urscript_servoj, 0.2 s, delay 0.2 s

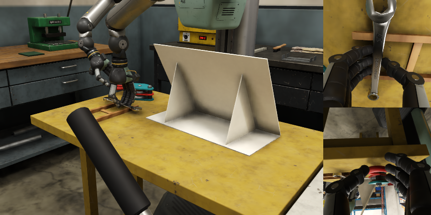R joints 83 59 -117 95 -50 36 -79, 406 -245 900, -30 61 -73, -90 -44 0, 28, tips 0 -23 144, 23 22 146, 0 22 146, -23 22 146. L joints 87 11 -114 96 -65 -4 14, 454 20 883, -2 0 -100, 94 34 -2, 13, tips 0 16 144, 23 -15 146, 0 -15 146, -23 -15 146. Torso joints 828. Base. Camera 864 1139 1263, -44 -84 -32, -89 46 0
servoj([1.4441, 1.0383, -2.0377, 1.6611, -0.8767, 0.6215, -1.3861]) # right
rq_move(198) # right
set_thumb([0.000, -0.023, 0.144]) # right
set_index([0.023, 0.022, 0.146]) # right
set_middle([0.000, 0.022, 0.146]) # right
set_ring([-0.023, 0.022, 0.146]) # right
servoj([1.5257, 0.1922, -1.9978, 1.6755, -1.1398, -0.0743, 0.2454]) # left
rq_move(228) # left
set_thumb([0.000, 0.016, 0.144]) # left
set_index([0.023, -0.015, 0.146]) # left
set_middle([0.000, -0.015, 0.146]) # left
set_ring([-0.023, -0.015, 0.146]) # left
set_torso([0.828])
set_base([0.000, 0.000, 0.0000])

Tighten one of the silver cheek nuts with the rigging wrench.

servoj([1.4424, 1.0370, -2.0381, 1.6594, -0.8752, 0.6213, -1.3866]) # right
set_thumb([0.000, -0.024, 0.145]) # right
set_middle([0.000, 0.023, 0.146]) # right
servoj([1.5229, 0.2200, -1.9810, 1.7114, -1.1465, -0.0896, 0.4123]) # left
rq_move(255) # left
set_thumb([0.000, 0.006, 0.140]) # left
set_index([0.023, -0.010, 0.144]) # left
set_middle([0.000, -0.010, 0.144]) # left
set_ring([-0.023, -0.010, 0.144]) # left
set_torso([0.829])
set_base([0.000, 0.000, 0.0001])
